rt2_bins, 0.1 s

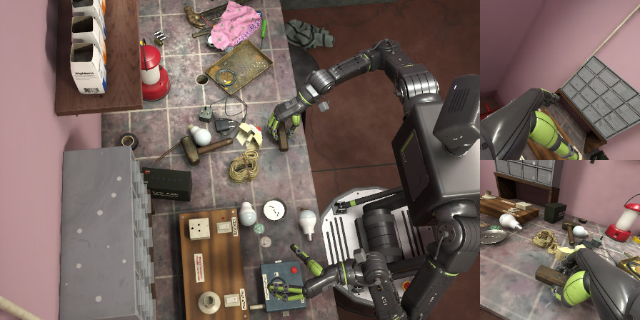R 406 -254 787, 11 43 -90, 99 0 12, 22, tips 15 31 123, 21 68 125, 4 68 124, -13 68 122, -28 68 109. L 505 249 1045, 77 -59 -24, -60 -80 3, 96, tips 15 12 123, 21 -106 124, 4 -106 125, -13 -107 122, -28 -104 102. Camera 688 582 2425, -7 -42 -90, -99 11 2

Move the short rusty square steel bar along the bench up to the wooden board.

0 129 128 137 128 128 128 236 128 128 128 128 128 128 128 128 128 128 128 128 128 128 128 128 128 128 128 128 128 0 128 128 128 128 128 128 128 128 128 128 128 128 128 128 128
